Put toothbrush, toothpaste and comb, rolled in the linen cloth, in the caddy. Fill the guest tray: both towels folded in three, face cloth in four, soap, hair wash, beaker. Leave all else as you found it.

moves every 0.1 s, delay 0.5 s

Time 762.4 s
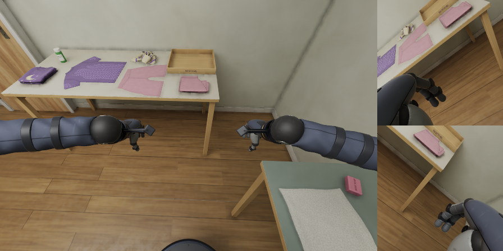C548 R558624347500600499499501600047t515516624i524578625m506578625r490540566l479539560e629567282 L453625345500600500503500400047t515484625i524422625m506422626r490460566l478461560e380556290 E500549

B549500500
B546500500
B542500500
B537500500
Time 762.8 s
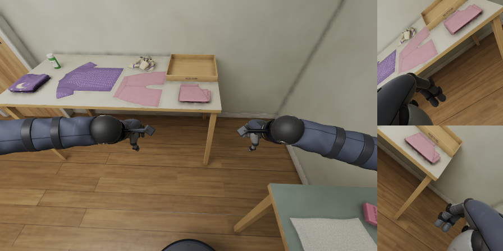C548 R558624347500600499499501600047t515516624i524578625m506578625r490540566l479539560e629568282 L453625346500600500503500400047t515484625i524422625m506422626r490460566l478461560e380556290 E500549

B533500500
B530500500
B526500500
B521500500
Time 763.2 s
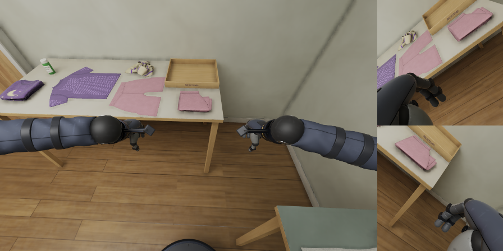C548 R558624347500600499499501600047t515516624i524578625m506578625r490540566l479539560e629568280 L453625346500600500503500400047t515484625i524422625m506422626r490460566l478461560e380556288 E500549

B516500500
B512500500
B507500500
hold
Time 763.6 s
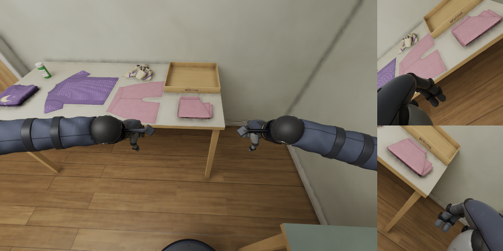C548 R558624347500600499499501600047t515516624i524578625m506578625r490540566l479539560e629568282 L453625346500600500503500400047t515484625i524422625m506422626r490460566l478461560e380556290 E500549

B500500497
B500500491
B500500483
B500500476
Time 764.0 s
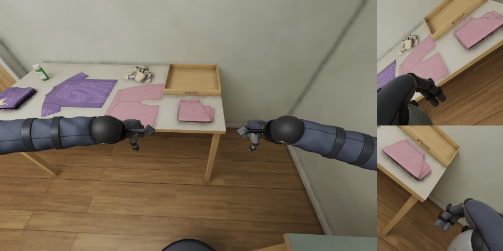C548 R558624347500600499499501600047t515516624i524578625m506578625r490540566l479539560e629567282 L453625345500600500503500400047t515484625i524422625m506422626r490460566l478461560e380556290 E500549

R502501500 L502500501 B500500469
B500500463
B500500457
B500500451
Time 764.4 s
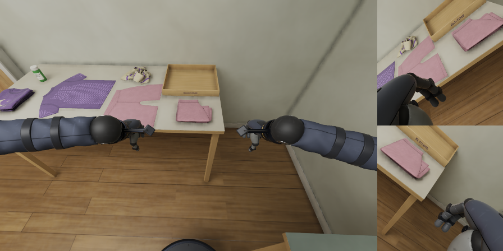C548 R558624347500600500499500600047t515516624i524578625m506578625r490540566l479539560e629568283 L453624346500600500503500400047t515484625i524422625m506422626r490460566l478461560e381556290 E500549

B500500445
L501500500 B500500441
R501500499 B500500436
B500500431
